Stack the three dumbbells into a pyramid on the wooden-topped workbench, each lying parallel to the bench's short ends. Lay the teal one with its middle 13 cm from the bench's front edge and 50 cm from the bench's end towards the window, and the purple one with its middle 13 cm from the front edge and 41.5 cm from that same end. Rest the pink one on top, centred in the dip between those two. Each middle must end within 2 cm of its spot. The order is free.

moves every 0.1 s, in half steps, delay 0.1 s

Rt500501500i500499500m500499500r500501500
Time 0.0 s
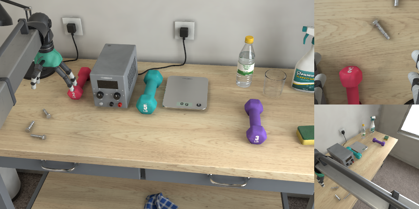C537 R400693539500600500401500514127t518426647i518574647m482574647r482426647e399631514

R502500496t500504501i500494502m500494502r500506502
R503500488t500517505i500475506m500475506r500525506
R508500477t500504500i500496500m500496500r500504500
R513500464t500505501i500492502m500492502r500508502
R525500452t500512501i500482501m500482501r500518501
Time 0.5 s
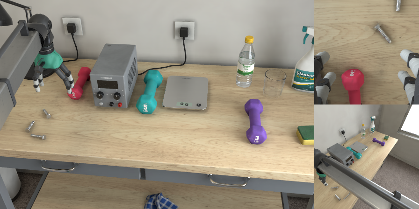C537 R401693534500600500401500514111t518435649i518562650m482562650r482438650e400631509

R538500442t500499498i500504497m500504497r500496497
R556500441t500498497i500508496m500508496r500492496
R568500448t500495497i500512496m500512496r500488496
R578500459t500511501i500489501m500489501r500511501
R583500468t500504500i500499499m500499499r500501499
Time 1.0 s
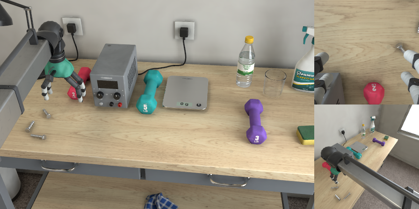C537 R417693520500600501401500514105t518440647i518560648m482560648r482440648e414631495

R588500477t500504499i500499499m500499499r500501499
R590500482t500500499i500501498m500501498r500499498
R589500486t500501499
R589500486t500502500i500496500m500496500r500503500
R591500486t500504500i500496500m500496500r500504500
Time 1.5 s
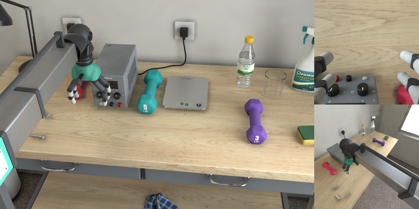C537 R442693515500600501401500514096t518445647i518556647m482556647r482444647e436631491

R591500486i500495500m500495500r500504500
R590500488i500496500m500496500r500504500
R591500491t500502500i500496500m500496500r500505500
R590500497t500508500i500495500m500495500
R590500508t500508500r500504500
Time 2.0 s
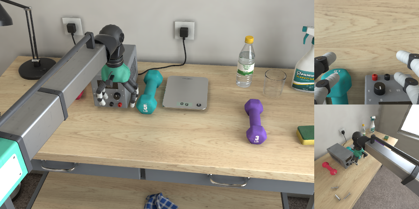C537 R467693512500600500401500514084t518450647i518550647m482550647r482450647e458631489

R582500522t500502500i500495500m500495500r500505500
R570500539t500499500i500495500m500495500
R552500546t500499500r500505500
R532500546t500502500
R517500536t500503500
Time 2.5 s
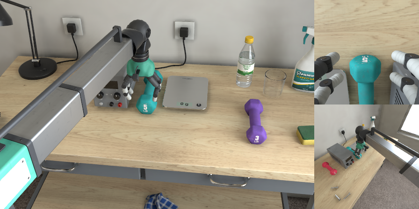C537 R484693522500600500401500514074t518454647i518544647m482544647r482456647e474631499

R510500524t500505499i500492499m500492499r500508499
R503500512t500512498i500480497m500480497r500520497
Rt500501500i500501500m500501500r500499500
R500500500t500497501
hold
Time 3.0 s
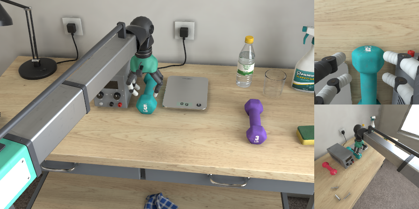C537 R485693526500600500401500514063t518459646i518538646m482538646r482462646e475631503

hold
R501500503t500501500i500501500m500501500r500499500
R501500518i500499500m500499500
R501500538t500500499i500499500m500499500
R504500558t500507499i500490499m500490499r500510499
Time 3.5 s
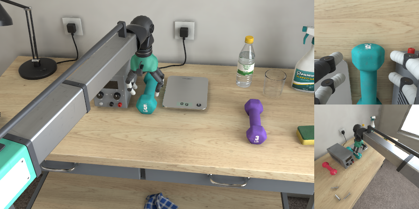C537 R485693530500600500401500514068t518458647i518542647m482542647r482458647e476631507

R507500570t500503500i500497500m500497500r500503500
R509500576t500510499i500486498m500486498r500514498
R510500574t500501500i500499500m500499500r500501500
R507500560t500499500i500502500m500502500r500498500
R505500544i500506501m500506501
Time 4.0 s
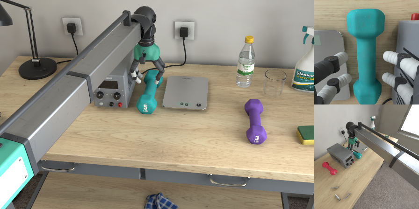C537 R487693549500600500401500514054t518464646i518534646m482534646r482466646e478631526

R502500525
R502500510
hold
hold
hold
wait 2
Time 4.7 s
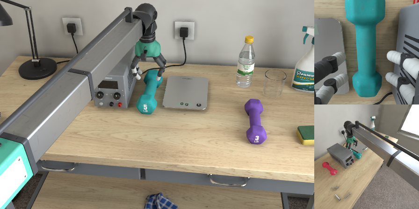C537 R488693552500600500401500514059t518463646i518537646m482537646r482463646e479631529

R500502500
hold
R500502500
R500502500
R500504500
R500504500
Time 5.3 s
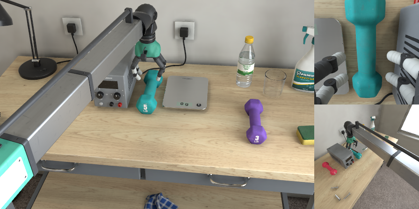C537 R488693552500600500401500514059t518463646i518537646m482537646r482463646e479632529

R500504500
R500506500
R500506500
R500506500
R500506500
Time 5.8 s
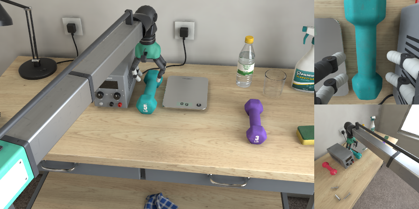C537 R488695552500600500401500514059t518463646i518537646m482537646r482463646e479633529

R500508500
R500508500
R500508500
R500508500
R500508500
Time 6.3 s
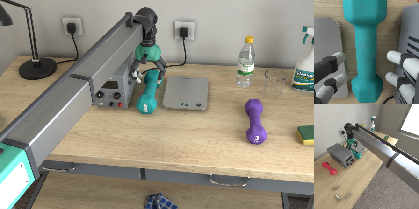C537 R488697552500600500401500514059t518463646i518537646m482537646r482463646e479636529

R500508500
R500508500
R500510500
R500510500
R500510500
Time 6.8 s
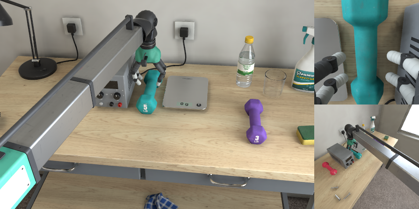C537 R488700552500600500401500514059t518463646i518537646m482537646r482463646e479638529

R500510500
R500510500
R500510500
R500512500
R500512500
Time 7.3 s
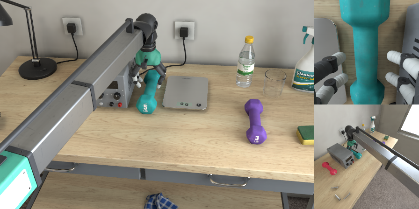C537 R488702552500600500401500514059t518463646i518537646m482537646r482463646e479641529

R500510500
R500510500
R500510500
R500512500
R500510500
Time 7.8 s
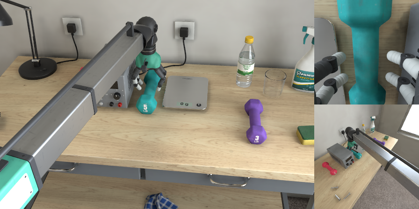C537 R488705552500600500401500514059t518463646i518537646m482537646r482463646e479644529

R500510500
R500510500
R500512500
R500510500
R500510500
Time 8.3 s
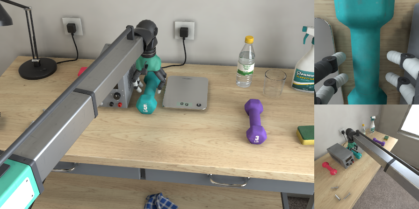C537 R488708552500600500401500514059t518463646i518537646m482537646r482463646e479647529

R500510500
R500510500
R500508500
R500508500
R500508500
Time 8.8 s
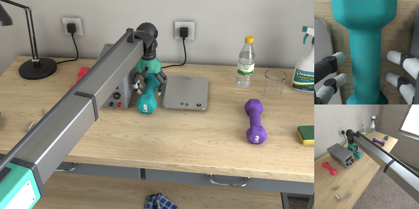C537 R488711552500600500401500514059t518463646i518537646m482537646r482463646e479649529

R500508500
R500508500
R500508500
R500508500
R500506500
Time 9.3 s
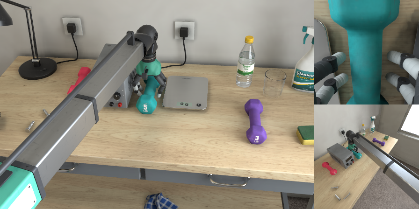C537 R488713552500600500401500514059t518463646i518537646m482537646r482463646e479652529

R500506500
R500506500
hold
R500504500
R500504500
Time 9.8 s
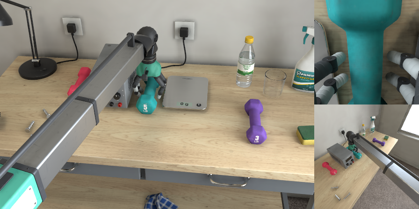C537 R488714552500600500401500514059t518463646i518537646m482537646r482463646e479653529

R500504500
R500502500
R500502500
hold
R500502500
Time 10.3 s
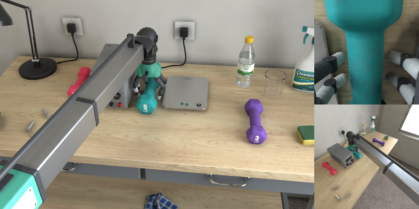C537 R488715552500600500401500514059t518463646i518537646m482537646r482463646e479654529

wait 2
Ri500499500m500499500r500500501
Rt500505500i500495500m500495500r500505500
Rr500505500
Ri500495500m500495500r500505500
Rt500504500i500495500m500495500r500505500
Rt500504500i500495500m500495500r500505500
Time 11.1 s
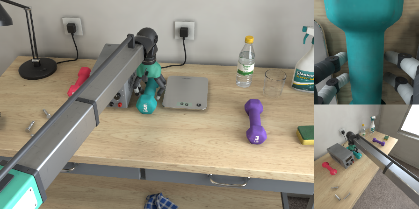C537 R488715552500600500401500514050t518467646i518533647m482533647r482467646e479654529

Rt500504500i500495500m500495500r500505500
Rt500504500i500495500m500495500r500505500
Rt500504500i500495500m500495500r500505500
Rt500504500i500495500m500495500r500505500
Rt500504500i500495500m500495500r500505500
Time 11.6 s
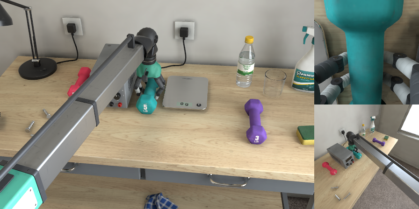C537 R488715552500600500401500514036t518474646i518525647m482525647r482475646e479654529

Rt500504500i500495500m500495500r500505500
Rt500501500i500495500m500495500r500501500
Rt500507498i500490497m500490497r500510497
Rt500520492i500472487m500472487r500529487
Rt500531485i500458475m500458475r500543475
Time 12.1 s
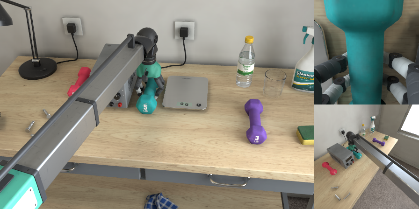C537 R488715552500600500401500514026t518478646i518520646m482520646r482479646e479654529

Rt500532483i500456472m500456472r500545472
Rt500530484r500542473
Rr500541474
hold
hold
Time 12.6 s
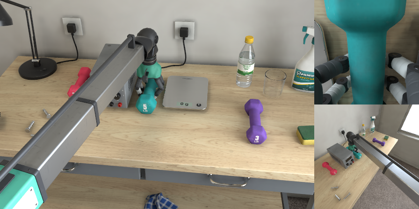C537 R488716552500600500401500514022t518481644i518519646m482519646r482482645e479654529

hold
R499490497
R499476497e500480500
R499458497e500466500
R497446497e500456500
R497430497e500456500
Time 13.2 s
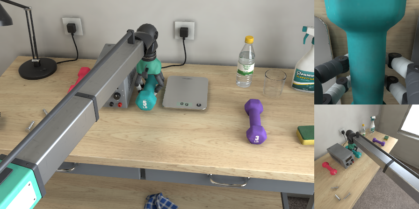C537 R488709552500600500401500514022t518481644i518519646m482519646r482482645e479647529

R500436496e500456500
R500446496e501466498
Re500484500
Re500504500
Re500514500
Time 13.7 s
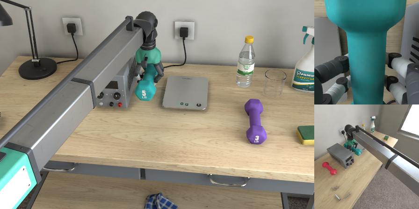C537 R488700552500600500401500514022t518481644i518519646m482519646r482482645e478638529

Re500514500
Re500512500
hold
R499494497e500512500
Re500512500
R501494492e503514497
R505494487e506514492
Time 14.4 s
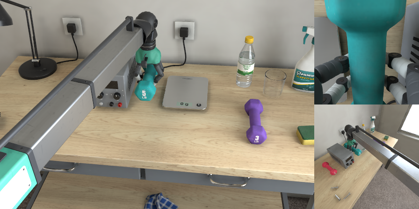C537 R488700552500600500401500514022t518481644i518519646m482519646r482482645e479638528

R513494479e512514483
R519494471e516514477
R525494461e524512464
R531494452e529512458
R535494448e533512453
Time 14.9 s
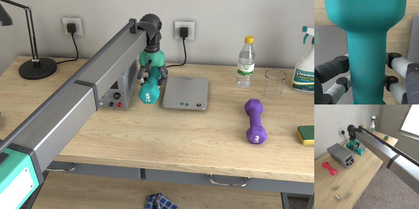C537 R493700545500600500401500514022t518481644i518519646m482519646r482482645e484638521

R539494445e535512449
R540494443e535512449
R538494442e535512449
R540496443e535512449
R540496443
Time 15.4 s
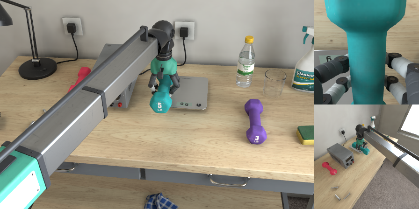C537 R504700531500600500401500514022t518481644i518519646m482519646r482482645e494638506

R540494443e536512450
R540494443e535512449
R539496445e534512451
R539496445
R537494444e534512451
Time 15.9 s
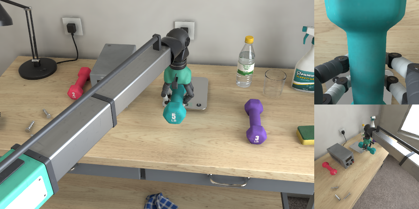C537 R516701516500600500401500514022t518481644i518519646m482519646r482482645e504638493

R538494442e534512451
R539496445e534512451
R538496447e535512454
R535494448
R532494451e531512459
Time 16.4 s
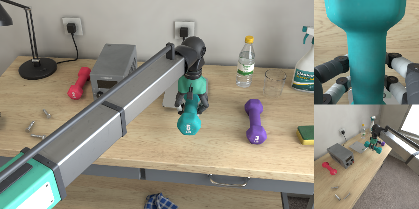C537 R527701501500600500401500514022t518481644i518519646m482519646r482482645e513638479

R528496460e526512465
R521496470
R514494478e512512481
R506496485e507512490
R501496492
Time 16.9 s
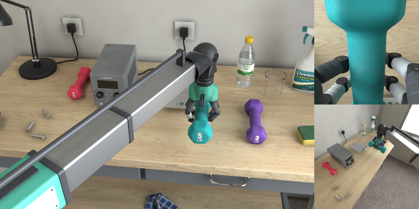C537 R533700493500600500401500514022t518481644i518519646m482519646r482482645e518638473

Re501512498
Re500512500
Re500514500
Re500514500
Re500514500
Re500514500
Re500514500
Re500514500
Re500514500
R497498497e498516499
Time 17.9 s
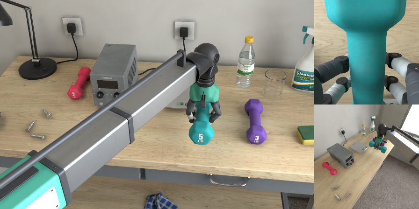C537 R533700492500600500401500514022t518481644i518519646m482519646r482482645e518638472

R497500497e500516500
Re500516500
R499500497e503518499
R499502497e502518501
R499502497e499520502
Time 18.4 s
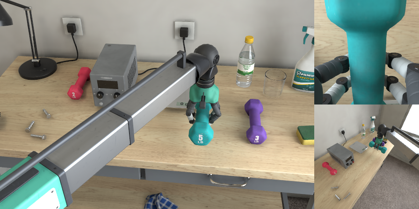C537 R533701492500600500401500514022t518481644i518519646m482519646r482482645e518639472

R499500497e500516500
R499502497e499520502
R498502499e499520502
R496502498e497520501
R497502497e498520499
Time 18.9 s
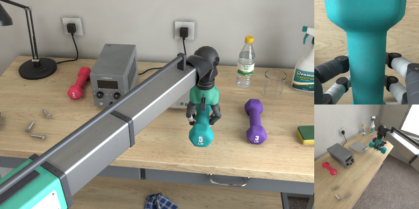C537 R534703493500600500401500514022t518481644i518519646m482519646r482482645e518641472

R497504497e503522499
R499504497e503522499
R499504497e503522499
R499504497e503524499
R499506497e499524502
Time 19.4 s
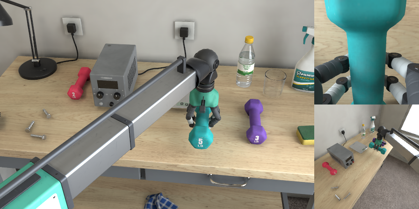C537 R533706492500600500401500514022t518481644i518519646m482519646r482482645e518644472

R499506497e499524502
R497506497e497524501
R497506497e498524499
R498506499e499524502
R498504499e499522502
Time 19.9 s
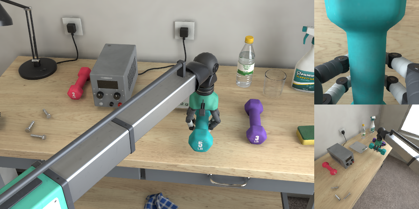C537 R533709492500600500401500514022t518481644i518519646m482519646r482482645e518647472

R499504497e500522500
R497506497e498524499
R499506497e503524499
R499506497e500522500
R499504497e503522499
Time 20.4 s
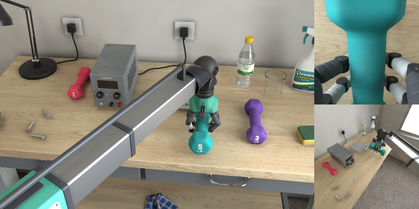C537 R534711492500600500401500514022t518481644i518519646m482519646r482482645e518649472

R497504497e501522498
R497504497e497522501
R499504497e499522502
R498504499e499522502
R498502499e500520500
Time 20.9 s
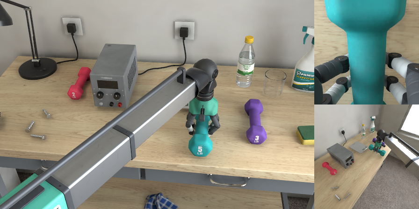C537 R534714492500600500401500514022t518481644i518519646m482519646r482482645e518652472

R497502497e503520499
R499502497e503520499
R499502497e503520499
R499500497e501518503
R497500497e501518498
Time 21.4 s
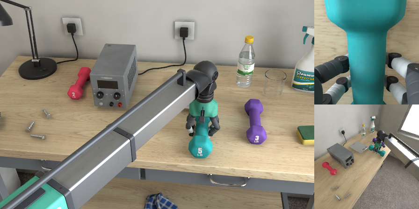C537 R534716492500600500401500514022t518481644i518519646m482519646r482482645e518653472

Re500516500
R498498499e499516502
Re500514500
R498484499
Re498498499
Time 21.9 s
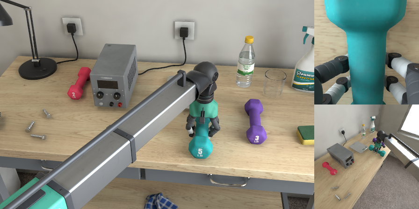C537 R534715493500600500401500514022t518481644i518519646m482519646r482482645e518653472

Re500506500
Re500514500
Re500514500
Re500512500
Re500512500
Re500514500
R499500497e503518499
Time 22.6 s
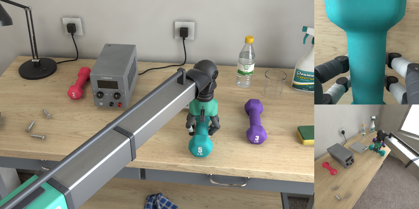C537 R534714493500600500401500514022t518481644i518519646m482519646r482482645e518652472

R499506497e503524499
R499508497e503524499
Re500518500
Re498512499
Re498512499
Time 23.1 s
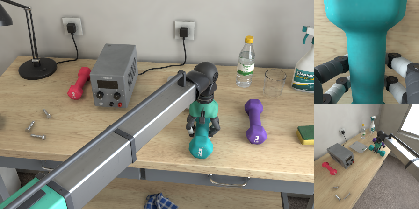C537 R534716492500600500401500514021t518481644i518518645m482518645r482483645e518654473

Re496512498
Re496512498
hold
Re496512498
R498484499500500500500
Re500500500
R499490497e500508500
Re499514497
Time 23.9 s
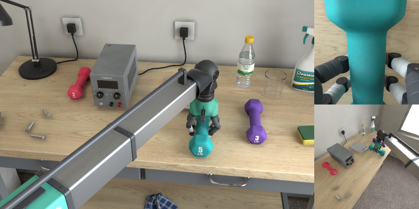C537 R534714493499600500401499514022t518481644i518519645m482518645r482483645e518653473

Re500514500
Re500514500
Re500514500
R499510497t500519492i500470485m500470485r500529486e500514500
Rt500505499i500492498m500492498r500508498
Rt500499500i500501500m500501500r500499500
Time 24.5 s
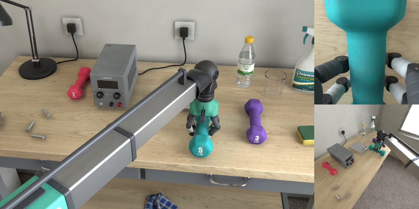C537 R534716492500600500401500514022t518481644i518519646m482518646r482483645e519654473

Rt500498500i500502500m500502500r500498500
Rt500497499i500503499m500503499r500497499
Rt500495500i500506500m500506500r500494500
Rt500484501i500517500m500517500r500483500
Rt500483502r500481501
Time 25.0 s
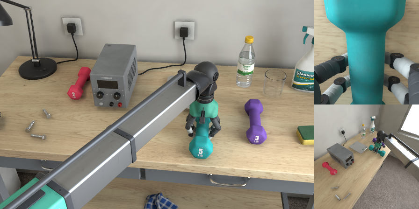C537 R534716492500600500401500514034t518475645i518525646m482524646r482476645e518654473

Rt500490501i500510500m500511500r500488501
Rm500504500r500496500
Rt500501500r500501500
Rr500501500
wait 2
R500498500
R500488500e500488500
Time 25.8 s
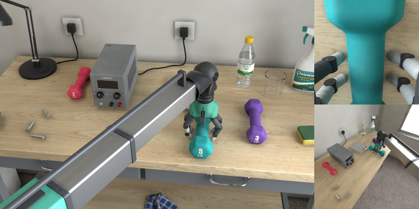C537 R534716492500600500401500514059t518462646i518537646m482538646r482462646e518654473

R500472500e500472500
R500456500e500460500
R500446500e500456500
R500444500e500456500
R500444500e500456500
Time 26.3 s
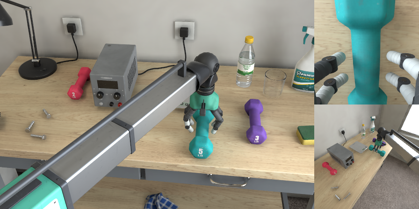C537 R534707492500600500401500514059t518462646i518537646m482538646r482463646e519646473

R500444500e500456500
R500448500e500456500
R500462500e500462500
R500480500e500480500
hold
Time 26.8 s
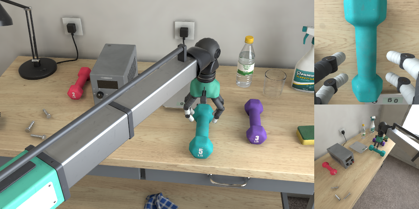C537 R534695492500600500401500514059t518462646i518537646m482538646r482463646e518634473

hold
hold
hold
R512500503
R525500506
R547500511
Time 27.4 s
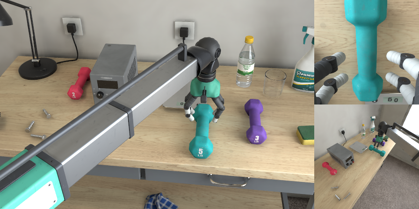C537 R535695493500600500401500514059t518462646i518537646m482538646r482463646e521634473

R565500515
R575500517
R576500519
R576500519
R576500519
